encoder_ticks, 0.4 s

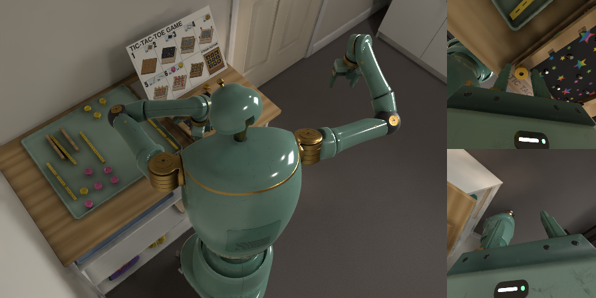R joints 82 88 -39 103 -154 160 -44, 405 -509 204, 0 0 -100, -17 -99 0, 75. L joints 94 28 -79 134 130 -126 -142, 355 81 59, 0 0 -100, 93 -36 0, 42. Torso joints 191. Base. Camera -499 257 1386, 50 -17 -85, -23 -97 5
2985,3051,1605,3223,291,3867,1543,75,3114,2367,1148,3578,3531,616,435,42,191,0,0,2048

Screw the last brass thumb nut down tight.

2985,3051,1605,3223,291,3867,1543,75,3176,2372,1091,3577,3501,703,716,42,191,0,0,2048
